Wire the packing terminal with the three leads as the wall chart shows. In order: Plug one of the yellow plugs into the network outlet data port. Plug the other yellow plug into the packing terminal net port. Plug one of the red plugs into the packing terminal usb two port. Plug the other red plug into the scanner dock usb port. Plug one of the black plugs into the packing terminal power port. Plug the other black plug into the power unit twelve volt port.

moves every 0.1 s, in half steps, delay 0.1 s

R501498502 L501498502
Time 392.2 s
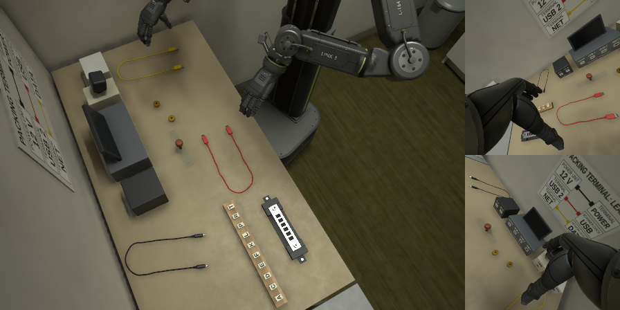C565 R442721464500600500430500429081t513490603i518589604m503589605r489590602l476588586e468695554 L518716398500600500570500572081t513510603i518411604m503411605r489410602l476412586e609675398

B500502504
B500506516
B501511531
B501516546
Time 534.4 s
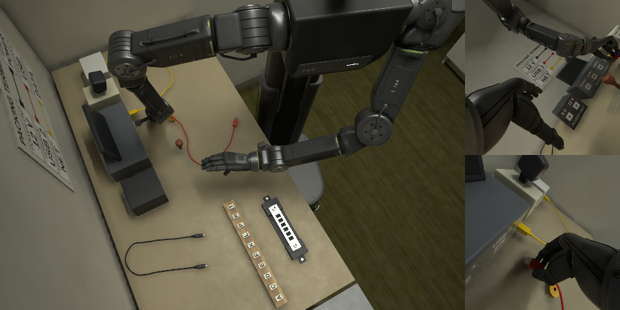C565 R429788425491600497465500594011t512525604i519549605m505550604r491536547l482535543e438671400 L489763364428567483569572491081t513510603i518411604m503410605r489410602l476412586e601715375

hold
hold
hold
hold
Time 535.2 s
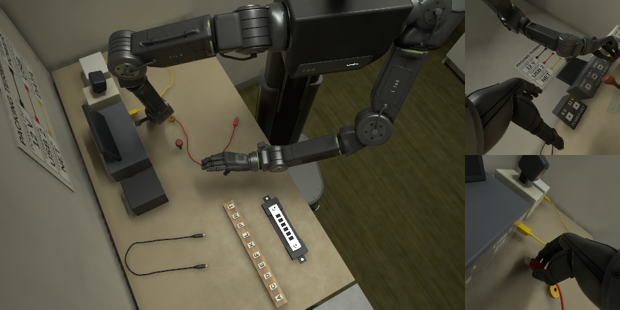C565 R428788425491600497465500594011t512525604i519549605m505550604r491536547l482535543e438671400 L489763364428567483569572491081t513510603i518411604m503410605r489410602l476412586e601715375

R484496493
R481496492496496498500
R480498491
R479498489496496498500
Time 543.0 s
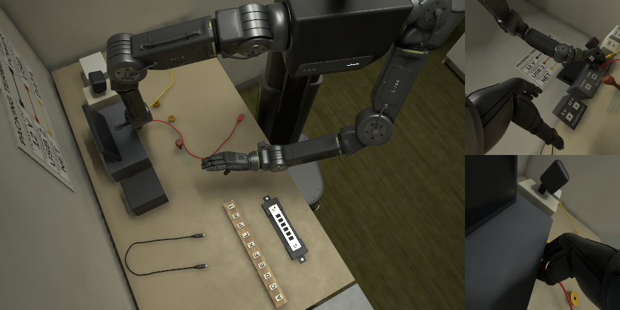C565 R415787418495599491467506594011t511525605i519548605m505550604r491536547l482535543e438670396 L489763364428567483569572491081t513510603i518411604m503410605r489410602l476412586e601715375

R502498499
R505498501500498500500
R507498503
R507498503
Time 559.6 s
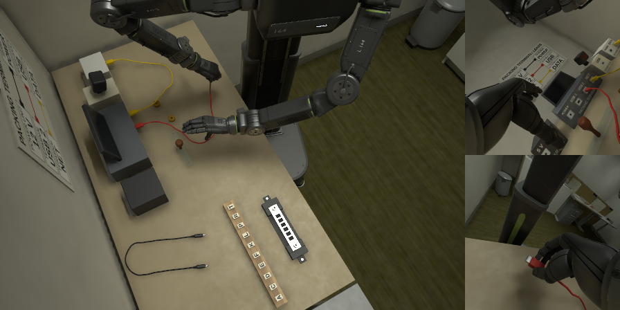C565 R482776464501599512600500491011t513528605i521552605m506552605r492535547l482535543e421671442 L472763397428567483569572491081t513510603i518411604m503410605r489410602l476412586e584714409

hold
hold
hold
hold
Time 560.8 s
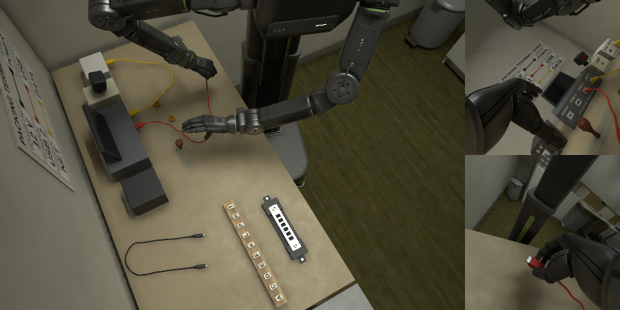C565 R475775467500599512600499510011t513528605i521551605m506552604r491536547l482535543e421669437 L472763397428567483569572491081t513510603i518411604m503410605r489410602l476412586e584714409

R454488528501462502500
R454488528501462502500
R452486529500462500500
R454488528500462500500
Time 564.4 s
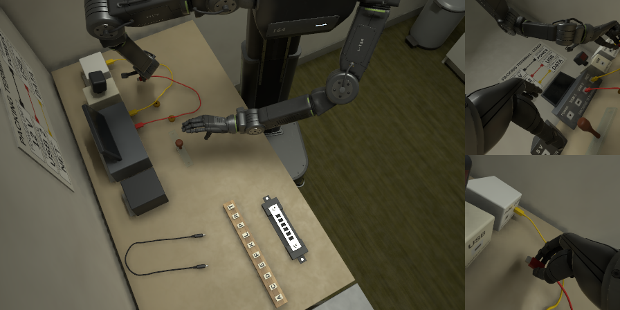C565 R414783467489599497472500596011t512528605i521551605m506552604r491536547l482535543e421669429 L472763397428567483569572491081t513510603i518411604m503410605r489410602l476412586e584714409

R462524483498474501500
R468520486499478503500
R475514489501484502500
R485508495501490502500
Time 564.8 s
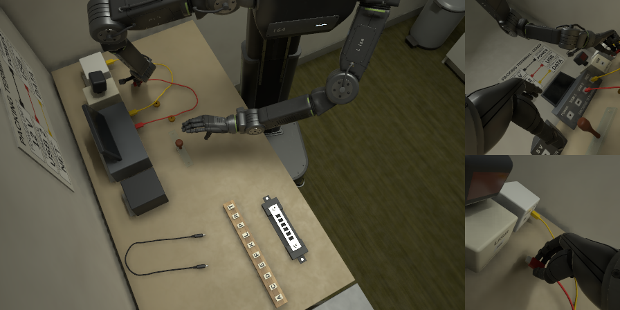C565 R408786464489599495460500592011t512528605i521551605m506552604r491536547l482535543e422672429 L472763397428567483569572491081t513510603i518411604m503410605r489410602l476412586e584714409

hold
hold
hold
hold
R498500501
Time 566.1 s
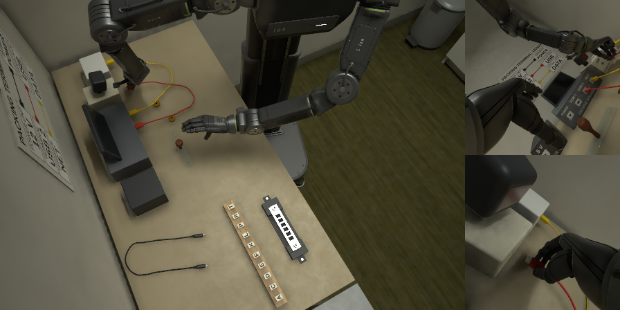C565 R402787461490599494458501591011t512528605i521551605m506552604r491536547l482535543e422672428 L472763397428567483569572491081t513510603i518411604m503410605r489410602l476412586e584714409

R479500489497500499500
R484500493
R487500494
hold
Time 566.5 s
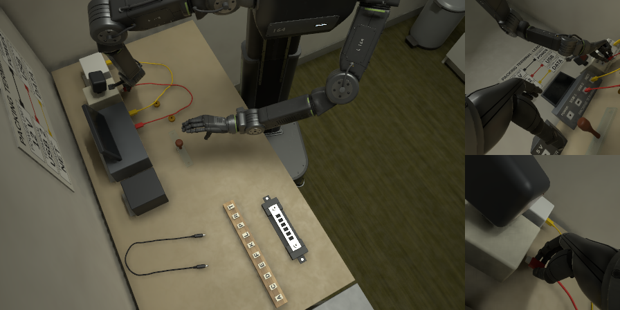C565 R399788459490599493458502591011t512528605i521551605m506552604r491536547l482535543e422672428 L472763397428567483569572491081t513510603i518411604m503410605r489410602l476412586e584714409

hold
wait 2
R501498502
R498496501
R497496499
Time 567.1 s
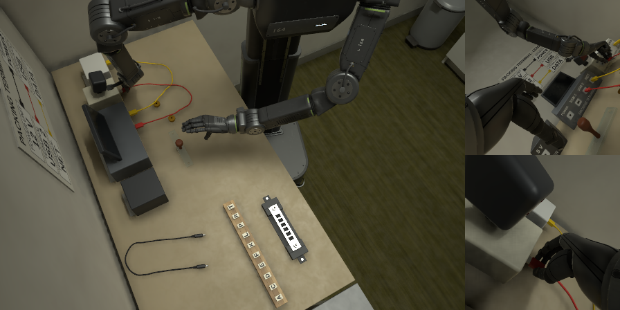C565 R398788459490599493458502591011t512528605i521551605m506552604r491536547l482535543e422672428 L472763397428567483569572491081t513510603i518411604m503410605r489410602l476412586e584714409

R497496499
R497496499
R497498499
hold
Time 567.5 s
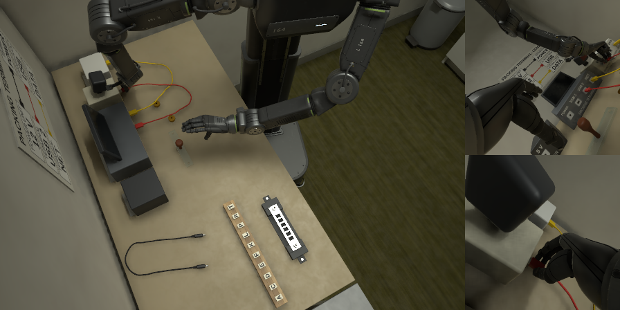C565 R398787459490599493458502591011t512528605i521551605m506552604r491536547l482535543e422671428 L472763397428567483569572491081t513510603i518411604m503410605r489410602l476412586e584714409

hold
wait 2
R503498501
R502496499
hold
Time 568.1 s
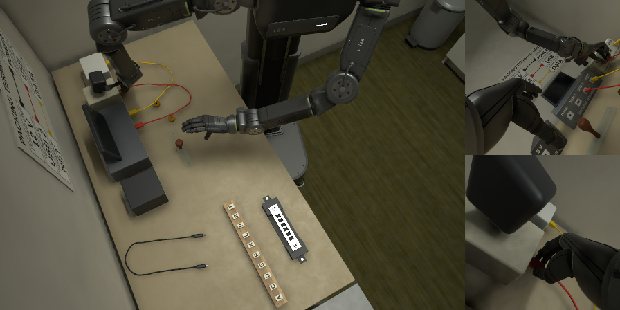C565 R398787458490599493458502591011t512528605i521551605m506552604r491536547l482535543e422671428 L472763397428567483569572491081t513510603i518411604m503410605r489410602l476412586e584714409

R499498498t504522491i497487495
hold
R497500499
R497500499
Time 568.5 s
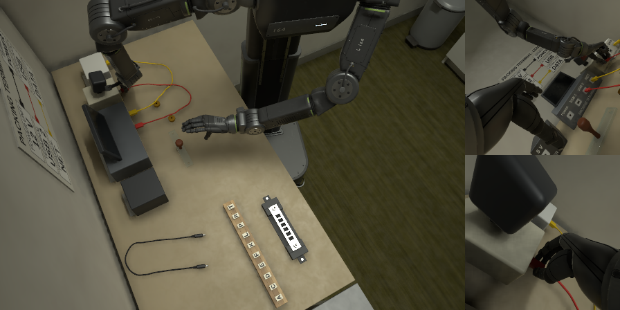C565 R397787458490599493458502591011t512528605i520551605m506552604r491536547l482535543e422671428 L472763397428567483569572491081t513510603i518411604m503410605r489410602l476412586e584714409

hold
hold
hold
R497498499
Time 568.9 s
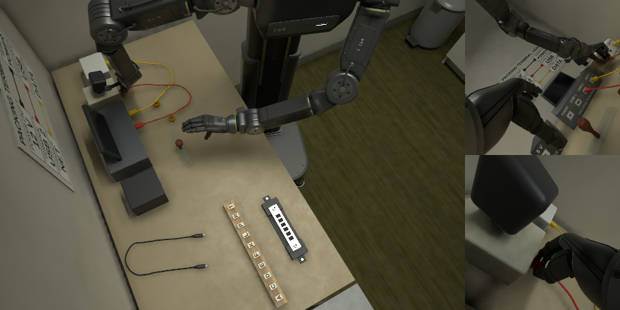C565 R397787458490599493458502591011t512528605i520551605m506552604r491536547l482535543e422671428 L472763397428567483569572491081t513510603i518411604m503410605r489410602l476412586e584714409

hold
R496498498
R495498496
hold
R492498495
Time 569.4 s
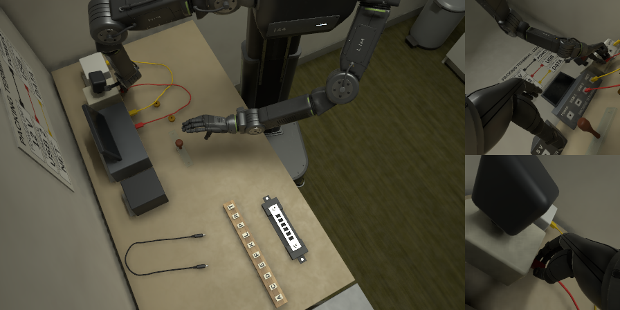C565 R397787458490599493458502591011t512528604i520551605m506552604r491536547l482535543e422671428 L472763397428567483569572491081t513510603i518411604m503410605r489410602l476412586e583714409

R492498495
R490498495
R490498495
R490500492500502500500
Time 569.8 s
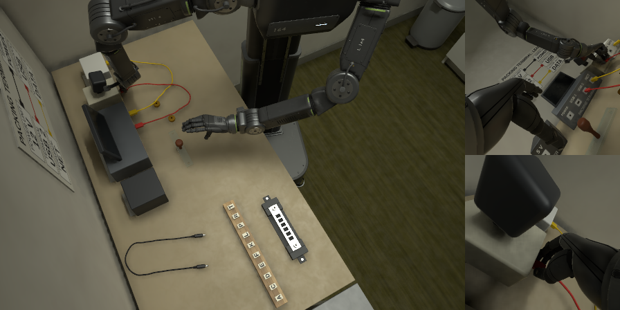C565 R396787458490599493459502591011t511528604i520551605m505552604r491536547l482535543e422671428 L472763397428567483569572491081t513510603i518411604m503410605r489410602l476412586e583714409

R490500492
R489500490t508522491m499489495
R492500491
R495500491
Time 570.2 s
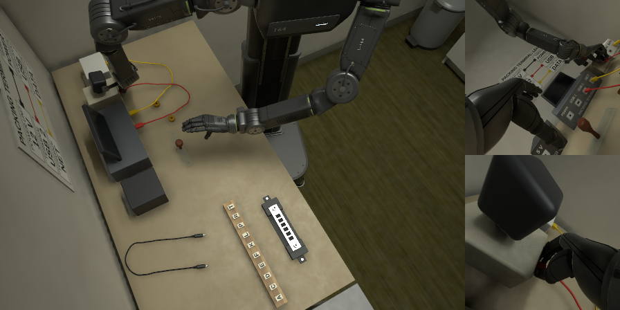C565 R395787457491599494459502591011t511528604i520551605m505552604r491536547l482535543e422671428 L472763397428567483569572491081t513510603i518411604m503410605r489410602l476412586e583714409

hold
R496500493498500501500
hold
hold
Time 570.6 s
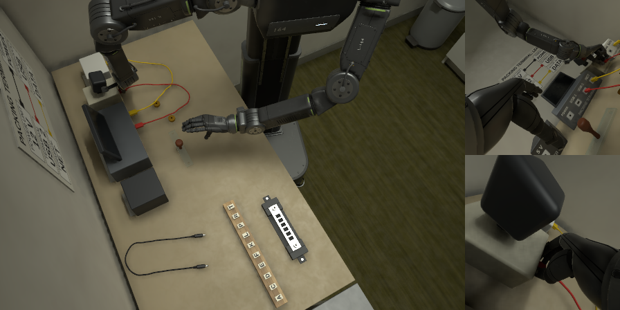C565 R395787457490599494460502591011t511528604i520551605m505552604r491536547l482535543e422671428 L472763397428567483569572491081t513510603i518411604m503410605r489410602l476412586e583714409

hold
R493500492
R493502492
hold
hold
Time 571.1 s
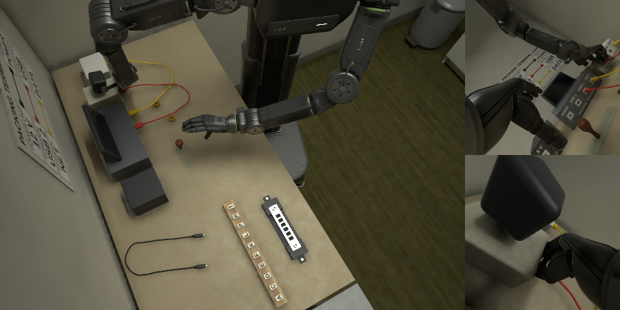C565 R395787457490599494460502592011t511528604i520551605m505552604r491536547l482535543e422672428 L472763397428567483569572491081t513510603i518411604m503410605r489410602l476412586e583714409

hold
R496500493
hold
R500500496
R502500499
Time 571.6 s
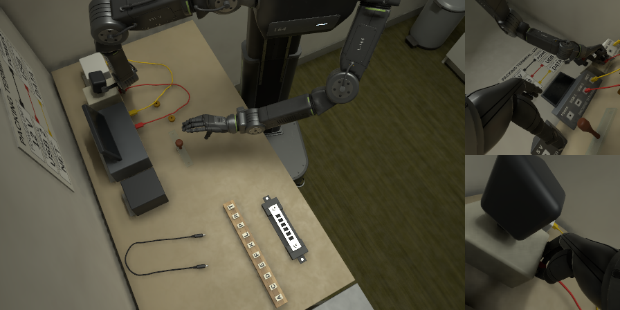C565 R395787457490599494460502592011t511528604i520551605m505552604r491536547l482535543e422672428 L472763397428567483569572491081t513510603i518411604m503410605r489410602l476412586e583714409

R504500502
R507500503
R507500503
R508500505
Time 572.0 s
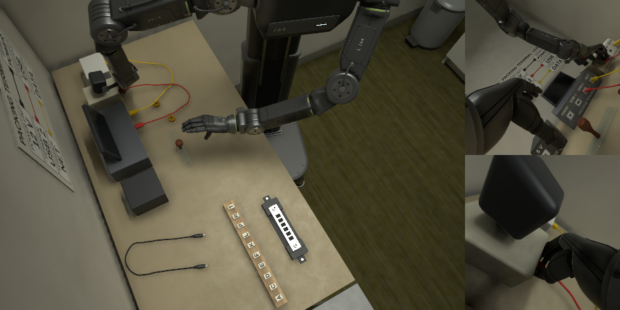C565 R395787457490599493459502591011t512528604i520551605m505552604r491536547l482535543e422672428 L472763397428567483569572491081t513510603i518411604m503410605r489410602l476412586e583714409

hold
hold
hold
hold
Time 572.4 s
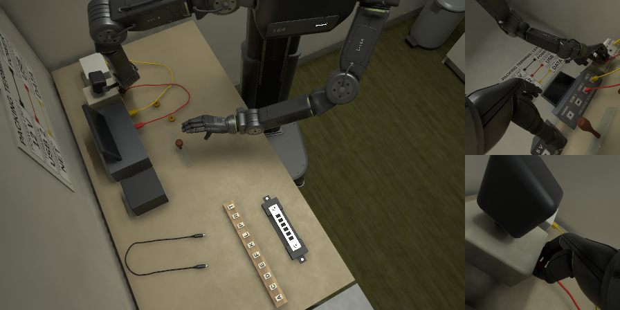C565 R396788457490599493459502591011t514528605i520551605m505552604r491536547l482535543e422671428 L472763397428567483569572491081t513510603i518411604m503410605r489410602l476412586e584714409

Rt502512497i499493498m500495498
Rt499500500i500499500m500500501
Rt500499500i500501500m500501500
Rt500499500i500502500m500502500
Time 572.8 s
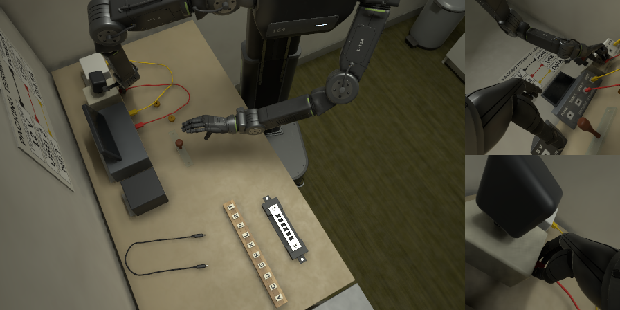C565 R396788457490599493459502591015t514525605i521553606m505553605r491536547l482535543e422671428 L472763397428567483569572491081t513510603i518411604m503410605r489410602l476412586e584714409

Rt500499499i500502499m500502499
Rt500498500i500503500m500503500
Rt500491499i500508500m500509500r500498502l500499503
Rt499489500i499510500m500510501r500499503
Rt499492500m500507501r500498506l501498505
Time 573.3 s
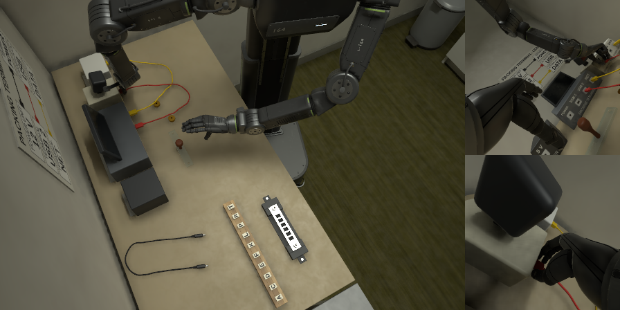C565 R396788457490599493460502591026t514520605i521558605m505560605r491535548l482534544e422672428 L472763397428567483569572491081t513510603i518411604m503410605r489410602l476412586e584714409

Rl500500503
Rr500500503l500500502
Rr500500502l500500501
Rr500500502l501499502
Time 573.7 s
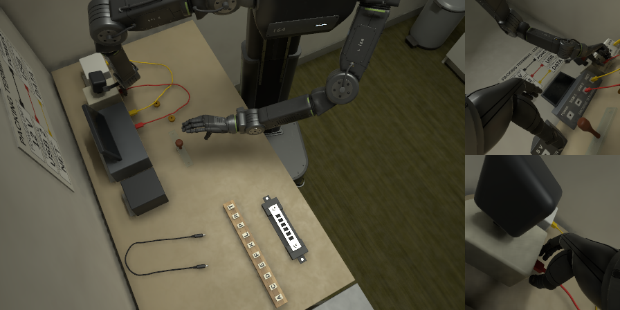C565 R396788457490599493460502591037t513514605i520564605m505564605r491534555l482533549e422672428 L472763397428567483569572491081t513510603i518411604m503410605r489410602l476412586e584714409

Rl500500501
Rl500500501
Rl500500501
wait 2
R509486504
R517470509
R527448510501502502500
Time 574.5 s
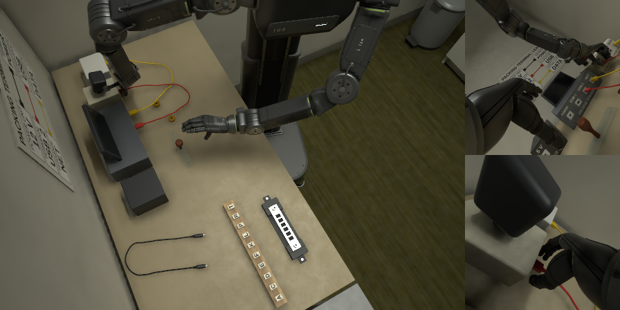C565 R397785458490599493460502591037t513514605i520564605m505564605r491534555l482533550e421670428 L472763397428567483569572491081t513510603i518411604m503410605r489410602l476412586e584714409

R536432509501504502500
R550416498501512502500
R563406485501522502500
R572402464501534502500
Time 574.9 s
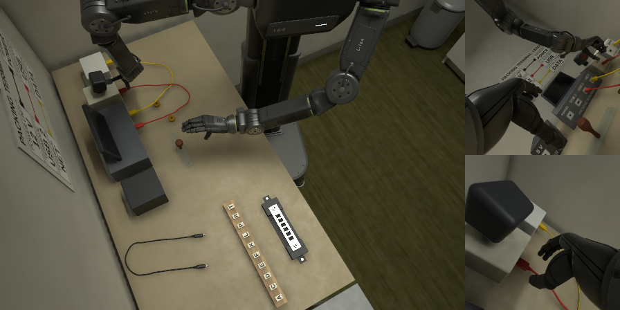C565 R403775458489599494464501593037t513514605i520564605m505564605r491534555l482533550e420658427 L472763397428567483569572491081t513510603i518411604m503410605r489410602l476412586e584714409

R576406447502542499500
R568416435502548499500
R559426432501550497500
R551438430501548497500
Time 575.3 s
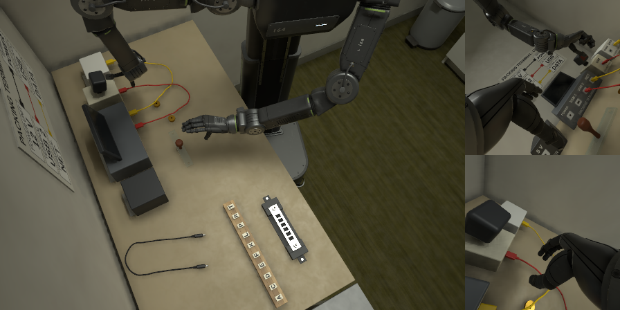C565 R413761449487599498487500599037t513514605i520564605m505564605r491534555l482533550e421644427 L472763397428567483569572491081t513510603i518411604m503410605r489410602l476412586e584714409

R545444431501548497500e506454513
R542450430500546496500
R539452432500548496500
R539454432500548496500
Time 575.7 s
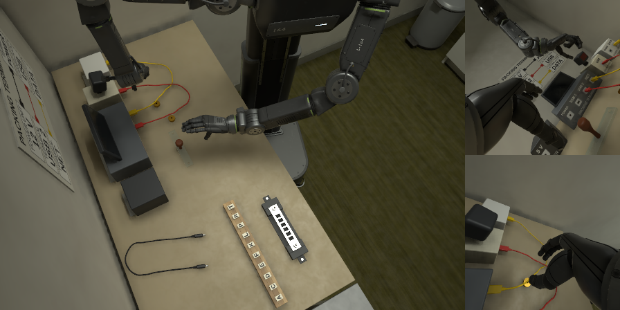C565 R420753438488599502512500599037t513514605i520564605m505564605r491534555l482533550e422638429 L472763397428567483569572491081t513510603i518411604m503410605r489410602l476412586e583714409

R537456433498548497500
R536458432498548497500
R535460430498548497500
R534466428498550497500
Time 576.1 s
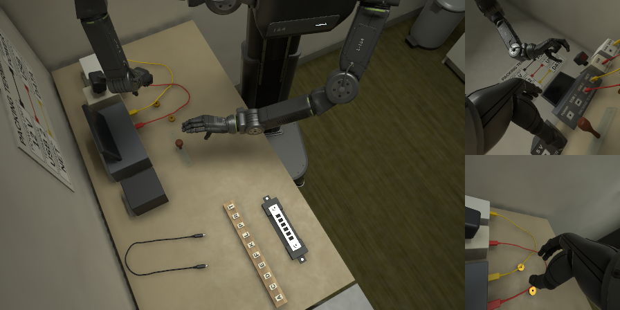C565 R425746428490599504536500593037t513514605i520564605m505564605r491534555l482533550e422635430 L472763397428567483569572491081t513510603i518411604m503410605r489410602l476412586e583714409

R533470431498550497500
R534476433498550497500
R534480433498548497500
R534486433498548497500
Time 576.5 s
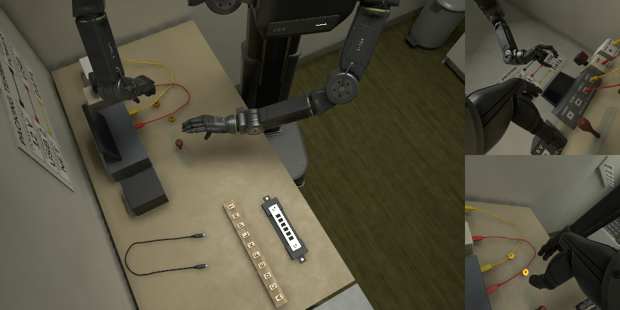C565 R431742416492600506562500578037t513514605i520564605m505564605r491534555l482533550e422635431 L472763397428567483569572491081t513510603i518411604m503410605r489410602l476412586e583714409

R533490431499548498500
R533494431499548498500
R531496432497548499500
R531498432497548499500
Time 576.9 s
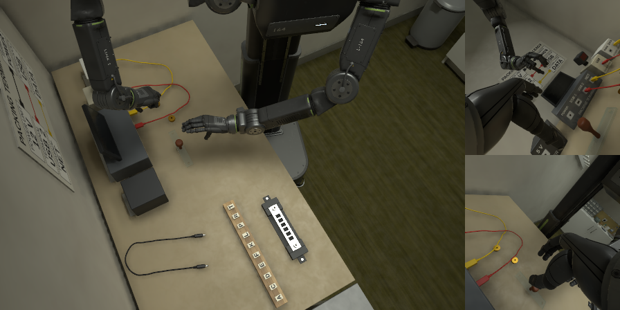C565 R435741406495600508578500562037t513514605i520564605m505564605r491534555l482533550e421639429 L472763397428567483569572491081t513510603i518411604m503410605r489410602l476412586e583714409

R530500433498548501500
R529500431500548500500
R527500432500546500500
R527498432499546498500
